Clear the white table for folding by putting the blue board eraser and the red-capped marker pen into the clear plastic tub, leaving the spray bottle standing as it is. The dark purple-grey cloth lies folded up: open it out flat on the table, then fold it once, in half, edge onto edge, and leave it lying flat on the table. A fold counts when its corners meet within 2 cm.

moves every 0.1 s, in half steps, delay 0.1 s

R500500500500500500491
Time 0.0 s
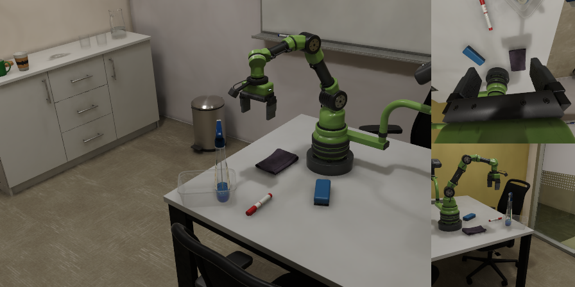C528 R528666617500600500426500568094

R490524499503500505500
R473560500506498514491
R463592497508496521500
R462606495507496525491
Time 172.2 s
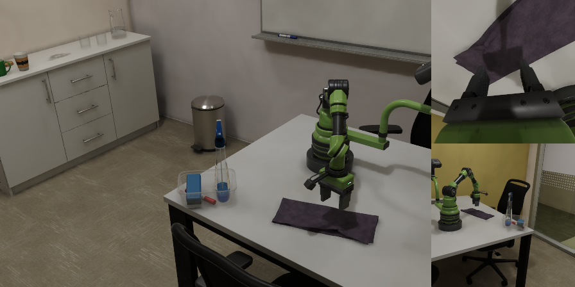C528 R583723560500600501430500572057

R504516466498452499500
R504518468498454499500
R504526468500456500500
R503536470499462502500
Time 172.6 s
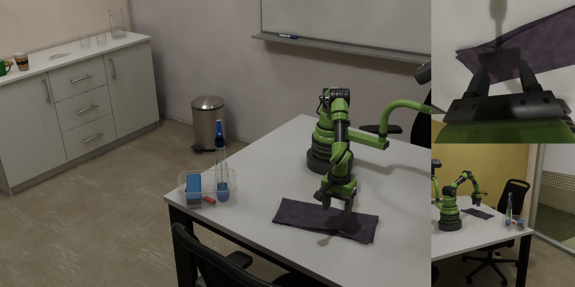C528 R584726555500600500415500553057

R503558476499474502500
R502574486
R502574494
R501558498
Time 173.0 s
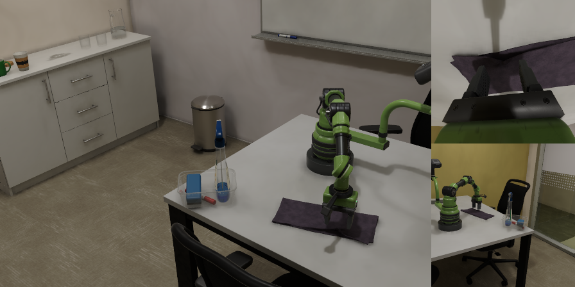C528 R584738552500600500410500543057

R500534500
hold
R500504500500500500497
hold
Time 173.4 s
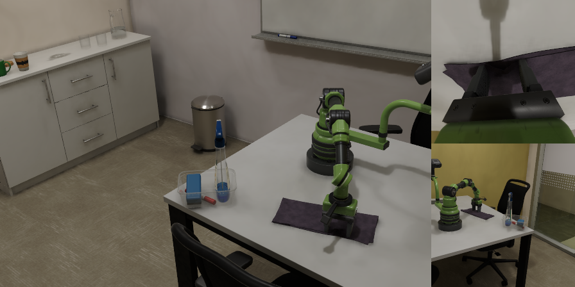C528 R584741552500600500410500543054

hold
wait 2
R502504501500500500508
R504504499500500500514
R507504498
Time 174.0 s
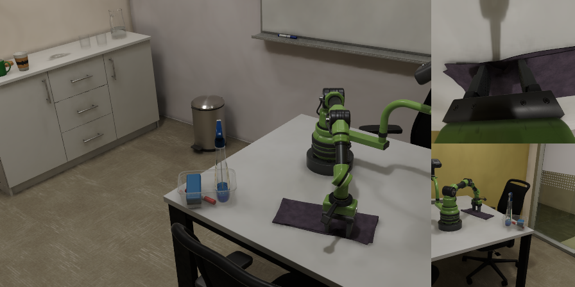C528 R584741552500600500409500543067

R507504496500500500506
R509504497
R507504498
R506504500
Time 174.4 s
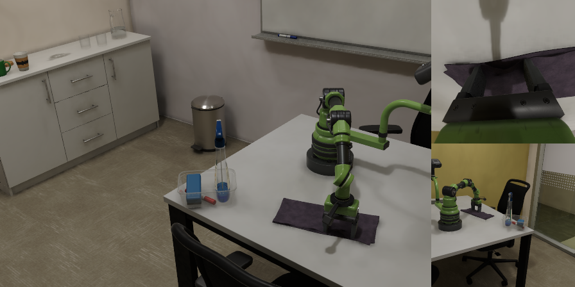C528 R586741551500600500409500542073

hold
hold
hold
R502478501
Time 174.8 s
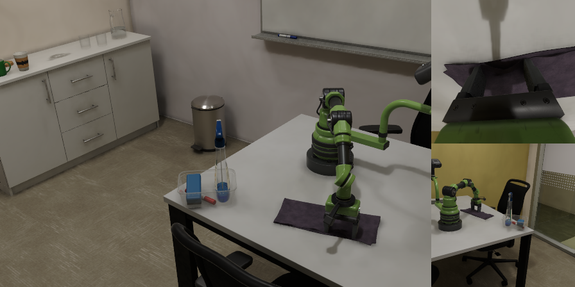C528 R586741551500600500409500542073

R509454497500502500494
R532438485498502501500
R561440471495504503494
R586448459493506504500
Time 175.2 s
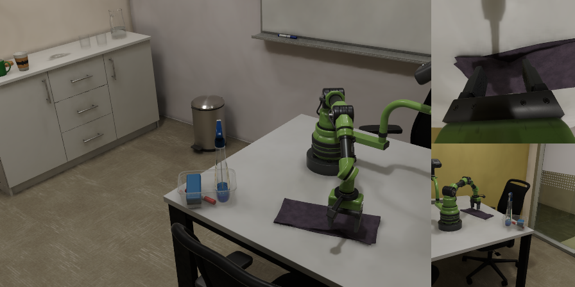C528 R593731548499600498410500544061

R593458455490506505494
R569474467
R537488482496502501494
hold
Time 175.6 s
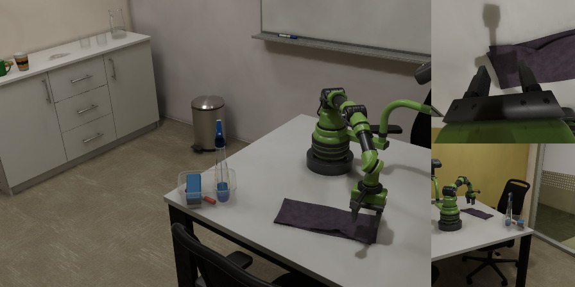C528 R603727543496600494411499546049

R502500499498500499494
R500500500
R500500500500500500494
hold
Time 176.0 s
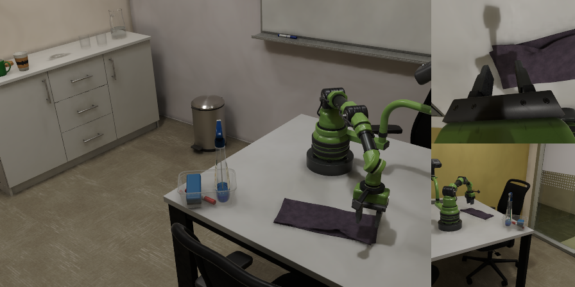C528 R604727543497600494411500546037

R500500500500500500494
hold
R500500500500500500494
hold
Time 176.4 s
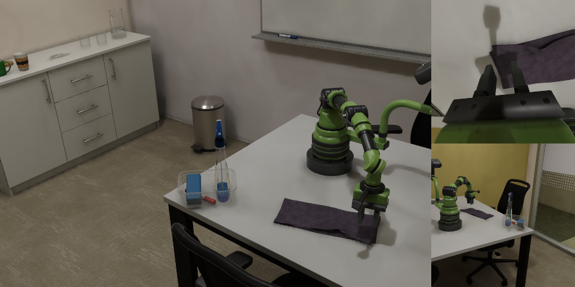C528 R604727543497600494411500546025

R500500500500500500496
hold
hold
R500532494498502501500
R499562489495504503500
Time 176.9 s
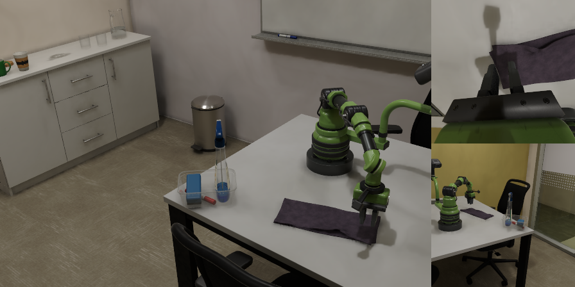C528 R604727543497600493411500546021

R499572489
R500556494
R499540496498500501500
R500532500
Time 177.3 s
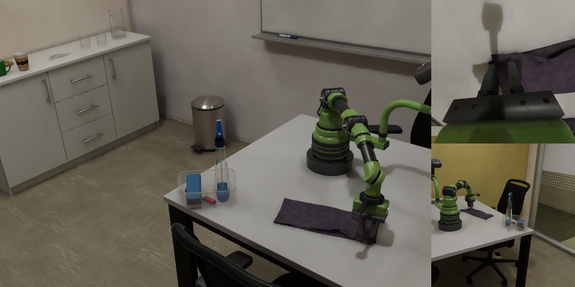C528 R604737541495600492412500548021

R500522500
R500512500
hold
hold
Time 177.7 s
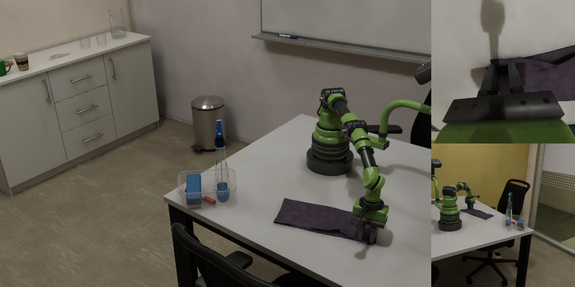C528 R604740541495599491412500547021

hold
R500506500500500500494
hold
hold
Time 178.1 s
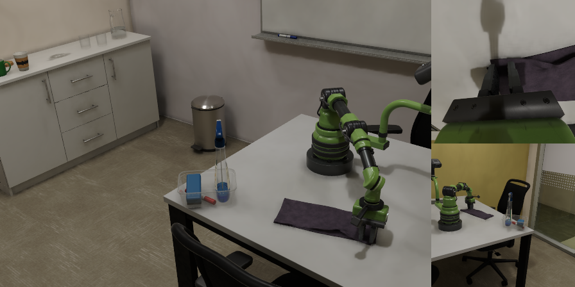C528 R604740541495599491412500548015

R499506502500500500495
hold
R499506502500500500497
hold
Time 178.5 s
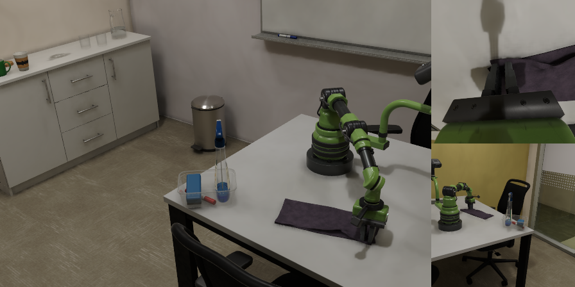C528 R604740541495599491412500547008

R499506502500500500497
hold
R500506500500500500497
hold
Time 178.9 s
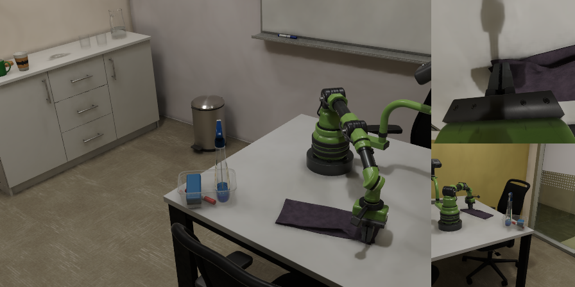C528 R604740541495599491412500547002

hold
hold
hold
R499496502500500500504
R499486502
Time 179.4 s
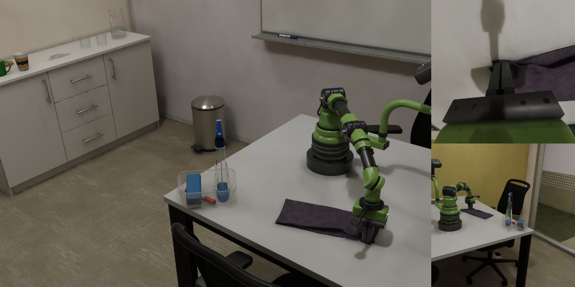C528 R604740541495599491412500547002

R502474509504498499500
R503464518509494497500
R505458526512490493500
R505458531515488492500
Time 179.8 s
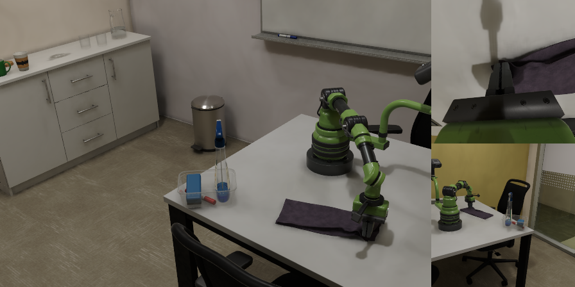C528 R604735543497600495411500545002

R503470524512490493500
R502484513
hold
R500498500500500500500
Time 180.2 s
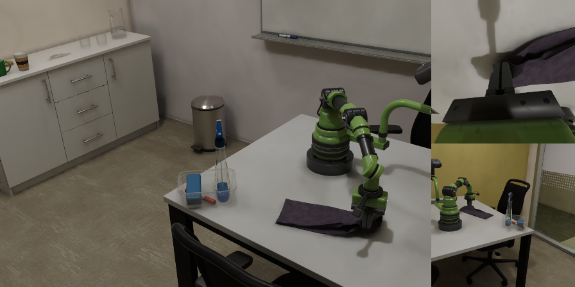C528 R604731546500600500409500541002

R500500500
hold
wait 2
R500510492496502499500
R499522483492504500500
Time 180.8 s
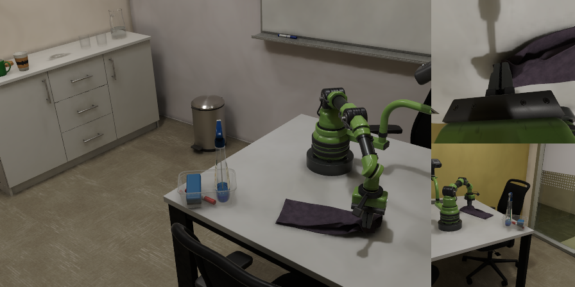C528 R604731546500600500409500541002

R498532479490506499500
R497532476487506500500
R497532474488506498500
R497530474488504498533
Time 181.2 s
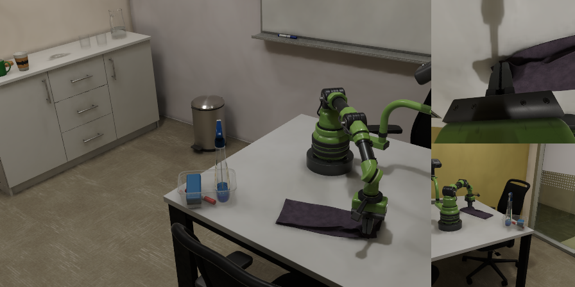C528 R604736543500600494410503544002

R499522483492504500500
hold
hold
hold
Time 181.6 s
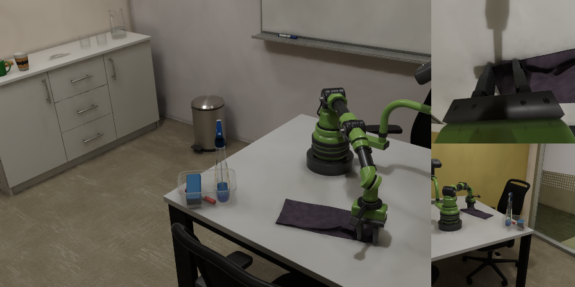C528 R604740540500599490411505546035

hold
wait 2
R500478500
R499456502
R495438509502500499500
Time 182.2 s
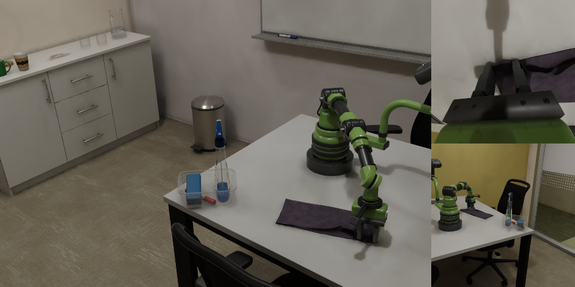C528 R604736540500599489411505546035

R488436519506500500500
R478436539515502500500
R469440553520502502500
R473458546516502501500
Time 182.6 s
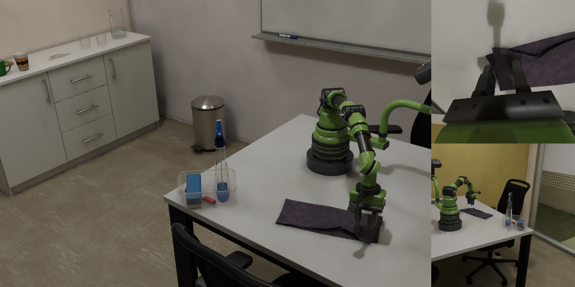C528 R601725545500600496412502547035

hold
hold
hold
hold
R497512497500486500508
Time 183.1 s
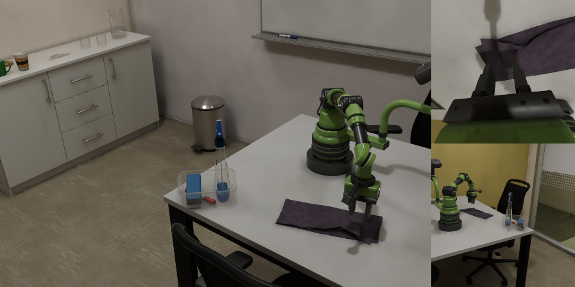C528 R599723549500600499412500547035

R494522494498472499516
R490530491496462499500
R488532490496460499507
R488532490496458499500
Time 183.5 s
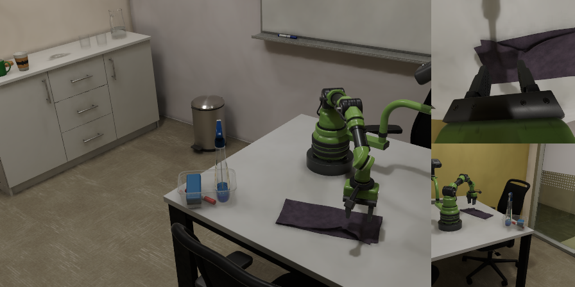C528 R598726548501600498406501533058

R488534490496458499508
R488534490494458498500
R488532490494460498500
R492522493496472499500
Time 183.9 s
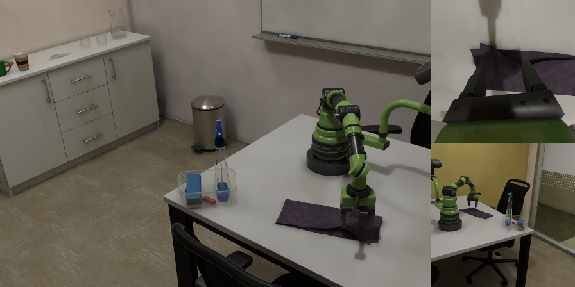C528 R596732546502600496400503508066

R497510497
hold
hold
R500516500
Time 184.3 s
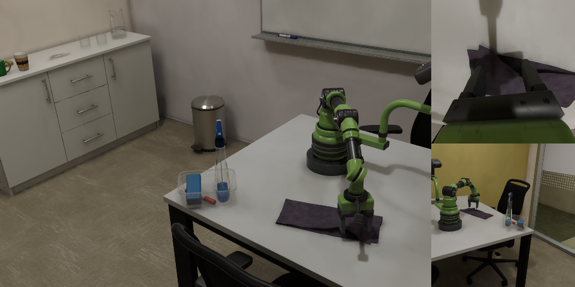C528 R595734545503600495400503499066

R499532498
R498540499
R498536499
R500522500
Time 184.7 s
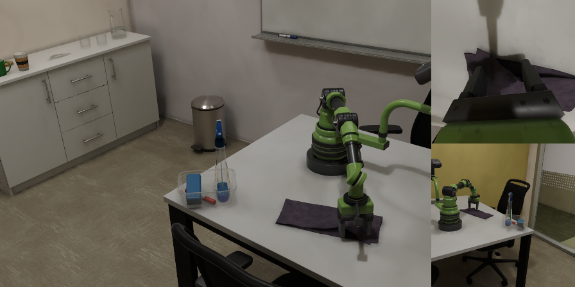C528 R595739545503600495400503499066

hold
hold
hold
R504504501501500498505
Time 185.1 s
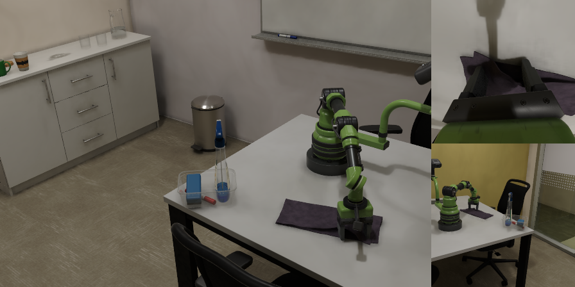C528 R595741545503600495400503499066

R506504500501500498510
R508506500
R508506500500500500505
R508506500
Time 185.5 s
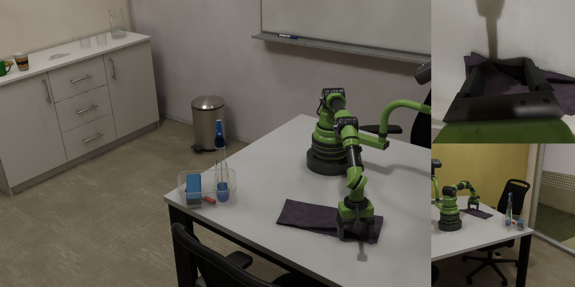C528 R596741545503600496400502499081

R508504500500500500506
R508504500
R508504500
hold
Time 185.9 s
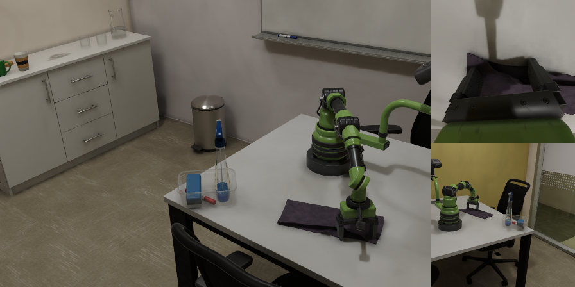C528 R597741545502600496400502499087

R506504502
hold
hold
hold
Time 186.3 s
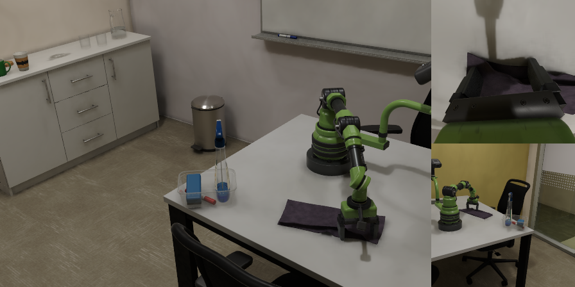C528 R597741545502600496400502499087

R502480501
R501454502
R499432504
R494426513
R483432537502502501500
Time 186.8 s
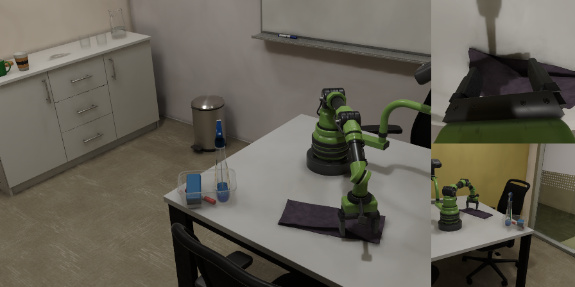C528 R597733545502600496400502499087

R473440563
R463448587504504501500
R459452600504504501500
R455454606506504502500
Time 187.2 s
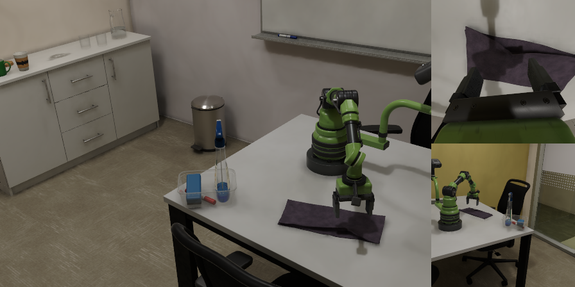C528 R593723556502600496400502501087

R455456606506504502500
R455456606505504504500
R458456604505504504500
R468468578
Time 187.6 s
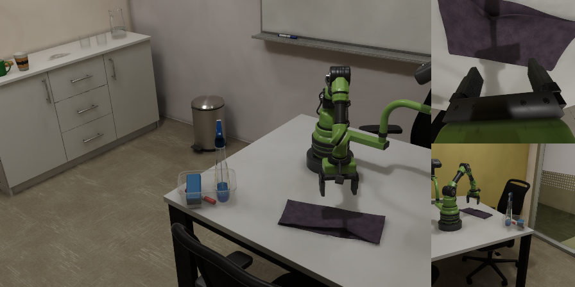C528 R585715574501600498400501503087

R482484545
hold
hold
hold
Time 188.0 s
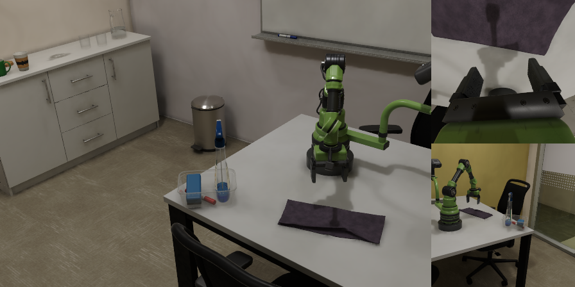C528 R582712582500600500400500504087

hold
hold
hold
hold
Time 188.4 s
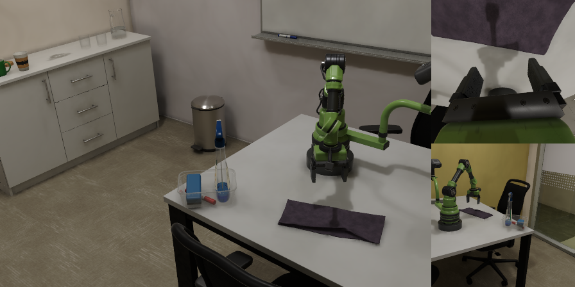C528 R582712582500600500400500504087

hold
hold
hold
hold
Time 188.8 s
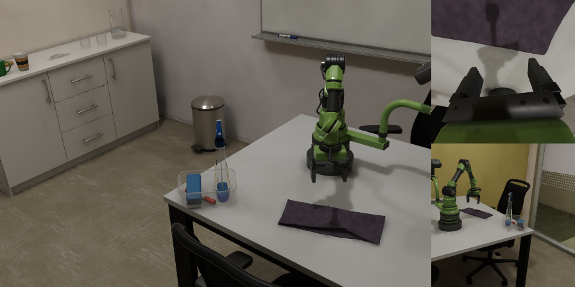C528 R582712582500600500400500504087

done
